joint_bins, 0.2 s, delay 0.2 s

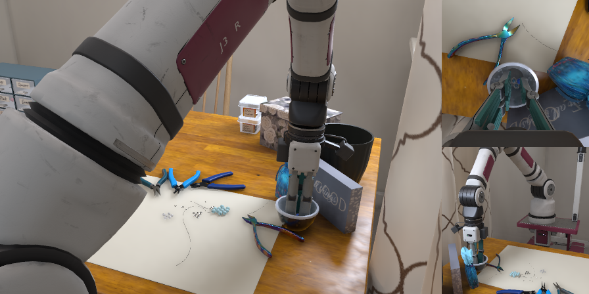R joints 26 44 21 96 -21 43 -98, 870 -110 37, 1 0 -100, 98 22 1, 16. Torso joints 305. Camera 196 -215 447, 85 34 -40, 37 -93 2

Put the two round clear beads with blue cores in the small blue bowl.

130 122 131 127 131 135 126 34 128
